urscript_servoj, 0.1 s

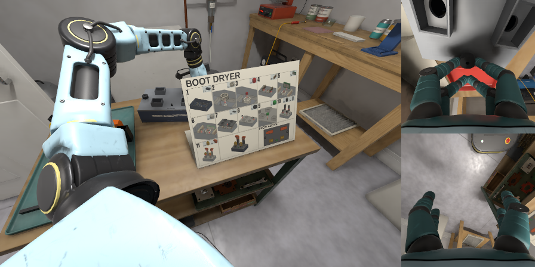R joints -11 131 25 119 -49 79 129, 382 -260 183, 0 0 -100, 0 100 0, 112, tips 19 -66 131, 19 66 131, -19 66 131, -19 -66 131. L joints -47 123 32 73 -54 67 53, 555 434 100, 20 -15 -97, 60 80 0, 21, tips 19 17 130, 19 -19 131, -19 -6 129, -19 4 129. Torso joints 573. Base. Head 42 48. Camera 112 53 471, 49 45 -75, 67 -74 0
servoj([-0.1842, 2.2925, 0.4448, 2.0851, -0.8602, 1.3802, 2.2506]) # right
rq_move(0) # right
set_thumb([0.019, -0.066, 0.131]) # right
set_index([0.019, 0.066, 0.131]) # right
set_middle([-0.019, 0.066, 0.131]) # right
set_ring([-0.019, -0.066, 0.131]) # right
servoj([-0.8119, 2.1553, 0.5670, 1.2780, -0.9371, 1.1759, 0.9314]) # left
rq_move(208) # left
set_thumb([0.019, 0.017, 0.130]) # left
set_index([0.019, -0.019, 0.131]) # left
set_middle([-0.019, -0.006, 0.129]) # left
set_ring([-0.019, 0.004, 0.129]) # left
set_torso([0.573])
set_base([0.000, 0.000, 0.0000])
set_head([0.7343, 0.8388])

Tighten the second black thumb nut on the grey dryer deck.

servoj([-0.1851, 2.2938, 0.4458, 2.0848, -0.8595, 1.3800, 2.2512]) # right
servoj([-0.8683, 2.1629, 0.6194, 1.2110, -0.8952, 1.2400, 0.6576]) # left
rq_move(242) # left
set_thumb([0.019, -0.002, 0.121]) # left
set_index([0.019, 0.013, 0.114]) # left
set_middle([-0.019, 0.019, 0.113]) # left
set_ring([-0.019, -0.021, 0.112]) # left
set_base([0.000, 0.000, 0.0001])
